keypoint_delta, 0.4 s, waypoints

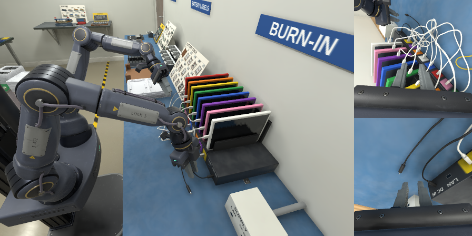R 65 526 329, 31 93 -22, 58 0 82, 19. L -36 394 670, 47 62 -63, -37 79 49, 24. Base. Camera 607, 1 64 77, 100 -1 0

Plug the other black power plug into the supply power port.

R494517513460499486482499461 L500500500 B500500500
